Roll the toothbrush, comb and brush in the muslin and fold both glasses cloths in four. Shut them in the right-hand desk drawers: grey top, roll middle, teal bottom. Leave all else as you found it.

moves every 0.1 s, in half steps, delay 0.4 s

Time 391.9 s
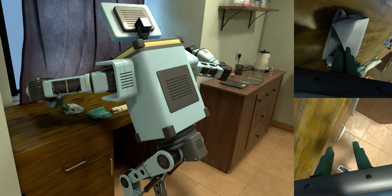C521 R586621692502596527600500494040e630591619 L379653592548572550550431553012e382590497

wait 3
L496494496
L493490493
L491488491
L493488491
L493488491
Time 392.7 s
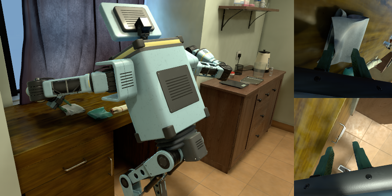C521 R586621692502596527600500494040e630591619 L379653592548572550550431553036e382590497

L491490491
L487490487491500509500
L484488480480500518500
L482484478476500522500
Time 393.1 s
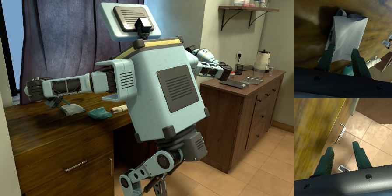C521 R586621692502596527600500494040e630591619 L377650590548572550550431552036e382588495

L482486476478500520500
L487490485485500513500
L495496493493500505500
hold
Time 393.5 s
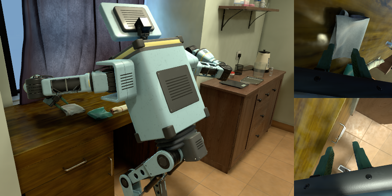C521 R586621692502596527600500494040e630591619 L374648587539582542556443560036e382583495

hold
L515498515491500509505e498478520
L529496531480500520500
L537492539476500524496
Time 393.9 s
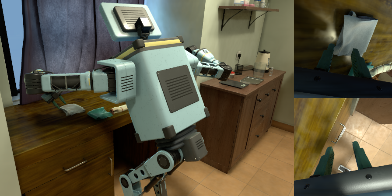C521 R586621692502596527600500494040e630591619 L372646585534587536559450563036e381581495

L535494535474500524500
L535494537474500524500
L535498539474500524500
L533506535476500522500
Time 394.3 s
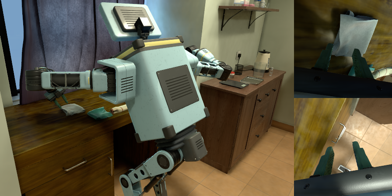C521 R586621692502596527600500494040e630591618 L376646589526593528564462567041e381575502

L531510533480500520500e518482574
L529512531480500518500e523482578
L529512531480500518500
L529514531480500518500
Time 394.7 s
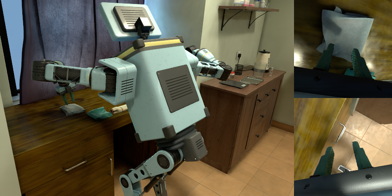C521 R586621692502596527600500494040e630591618 L385645598507599507568490572037e383570519

L528514529480500518500
L519508518487500513500
hold
hold
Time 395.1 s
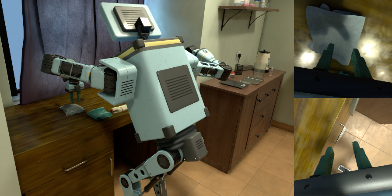C521 R586621692502596527600500494040e630591619 L391648604493600493568510573037e389567535

hold
L496512500502500498500
L492526499502500496500
L490532497504500496500
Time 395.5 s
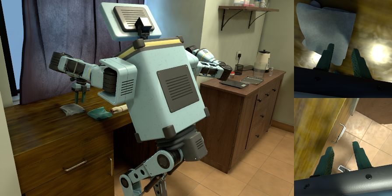C521 R586621692502596527600500494040e630591619 L393649606487598487567518572037e392568542

L490528499504502496500
L494522499
L498514502
L500512500
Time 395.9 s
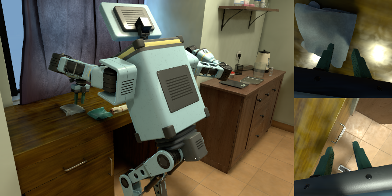C521 R586621692502596527600500494040e630591618 L392653606489599488567516572037e391570541

L500512498
L498512498
L498510500
L500506500
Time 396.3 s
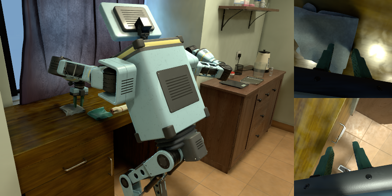C521 R586621692502596527600500494040e630591618 L391657606490599490568514572037e391573541

hold
hold
L500500500500500500496
hold
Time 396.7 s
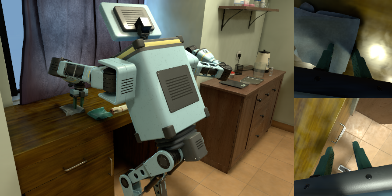C521 R586621692502596527600500494040e630591618 L391659606490599490568514572037e391574541

L500500500500500500496
hold
L500500500500500500496
hold
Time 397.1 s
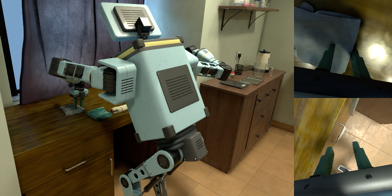C521 R586621692502596527600500494040e630591618 L391659606490599490568514572033e391574541

L500500500500500500496
hold
L500500500500500500497
hold
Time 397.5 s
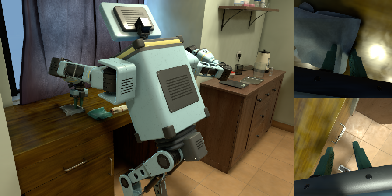C521 R586621692502596527600500494040e630591618 L391659606490599490568514572025e391574541

hold
hold
hold
hold
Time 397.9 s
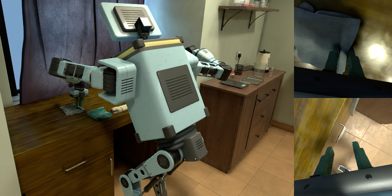C521 R586621692502596527600500494040e630591618 L391659606490599490568514572018e391574541

L500500500500500500496
hold
L500500500500500500496
hold
L500502500500500500497
hold
L500502500500500500497
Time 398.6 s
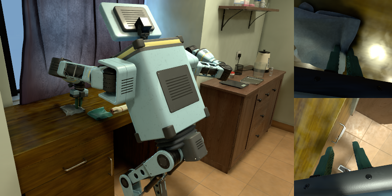C521 R586621692502596527600500494040e630591618 L391659606490599490568514572011e391574541

hold
L500502500500500500497
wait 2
L500494498
L502484498e498486496
L500480498500500500497e498484496
L500478498e498484496
L500478500e499486494
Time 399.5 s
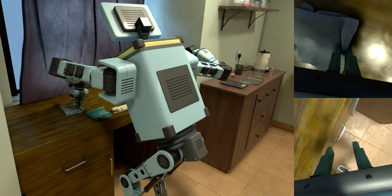C521 R586621692502596527600500494040e630591618 L391659606490599490568514572010e391574541

L502480500e500486498
L500474498
L498468496500500502500
L498464496
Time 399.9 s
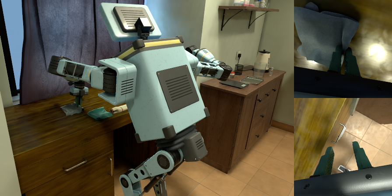C521 R586621692502596527600500494040e630591619 L391654606490599490568514572008e390571540

L498466496500500504500
L497464494
L497464494500498504500
L499464492
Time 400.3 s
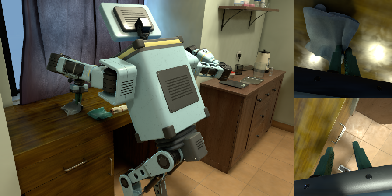C521 R586621692502596527600500494040e630591619 L391649605489599490568515572008e390567538

L501464492500500504500
L505462490e503470492
L509460493500500504500
L511458493500500504500
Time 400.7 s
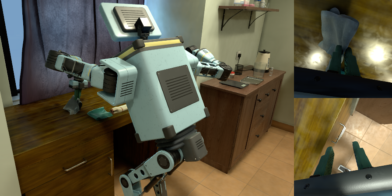C521 R586621692502596527600500494040e630591619 L391641604487599490567517572008e390562536

L511454493502500504500
L511456491500500504500
L511456491500500504500
L513456491500500504500
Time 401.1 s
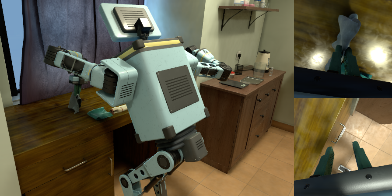C521 R586621692502596527600500494040e630591619 L392633602484598490567519572008e390556534

L511458493502500504500
L507476495
L502492498
hold
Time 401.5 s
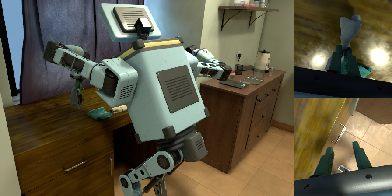C521 R586621692502596527600500494040e630591619 L394623600481598490566520572008e391551531

hold
hold
hold
hold
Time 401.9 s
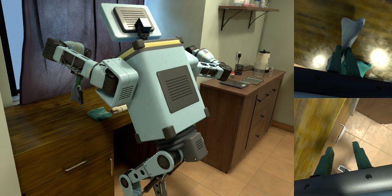C521 R586621692502596527600500494040e630591619 L395619599479597491566521572008e391549530

hold
hold
hold
hold
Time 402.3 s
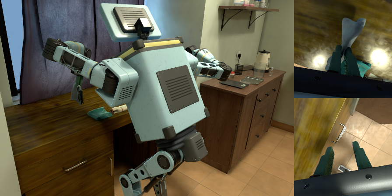C521 R586621692502596527600500494040e630591619 L395619599479597491566521572008e391549530

hold
hold
hold
hold
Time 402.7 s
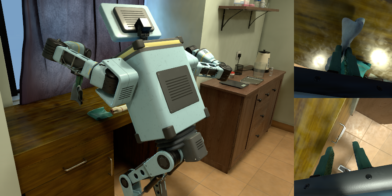C521 R586621692502596527600500494040e630591619 L395619599479597491566521572008e391549530

hold
hold
hold
hold
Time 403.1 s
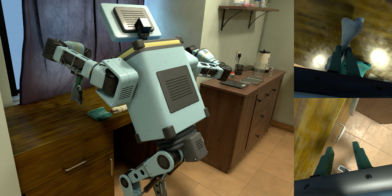C521 R586621692502596527600500494040e630591619 L395619599479597491566521572008e391549530

hold
hold
hold
L516490505504500502500e506486503
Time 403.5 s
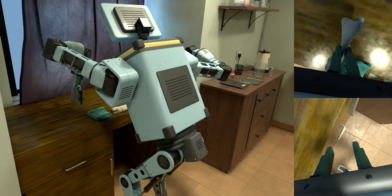C521 R586621692502596527600500494040e630591619 L395619599479597491566521572008e391549530

L529478511508500505500e510476503
L537472513509500507500
L539472511510500505500
L539472511510500505500
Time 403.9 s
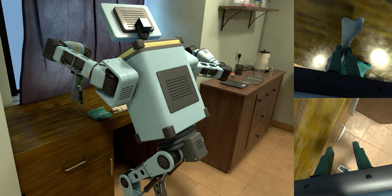C521 R586621692502596527600500494040e630591619 L396618600479597492566521572008e391549530

L535474511510500505500
L524484506
L508494503
hold
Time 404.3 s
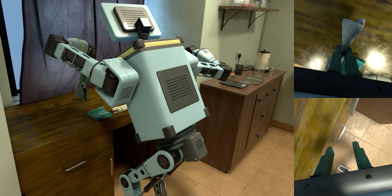C521 R586621692502596527600500494040e630591619 L405612602475597499565518574008e394544531

hold
hold
hold
B498499500
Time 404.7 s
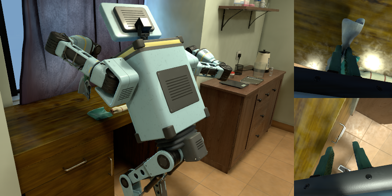C521 R586621692502596527600500494040e630591619 L407610603473596501565517574008e394542532

B491497500
B480493500
B469488500
L506494497502500502500 B460483499
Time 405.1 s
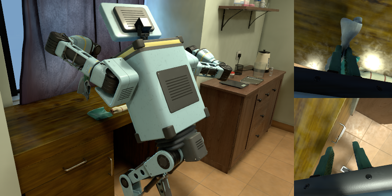C521 R586621692502596527600500494040e630591618 L407610603474596501565517574008e395542532

B452480499
B446478499
L502500498 B441477500
B438476499
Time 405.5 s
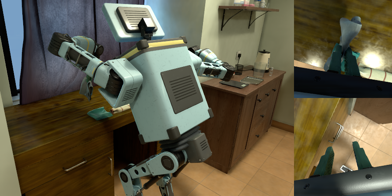C521 R596620688502596527600500494040e642591614 L417610599474596501565517574008e406542527

B438475499
B439476499
B442477500
B447479500
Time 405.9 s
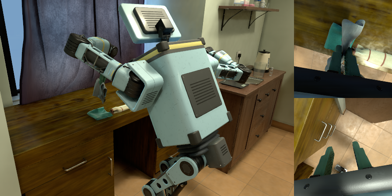C521 R624621677502596527600500494040e667591603 L444610588473596501565517574008e431542517

B453481499
B460484499
B469488500
B480492500
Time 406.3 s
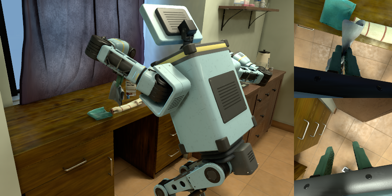C521 R646621667502596527600500494040e692591593 L467610579473596502565517574008e456542507

B491496500
hold
hold
hold
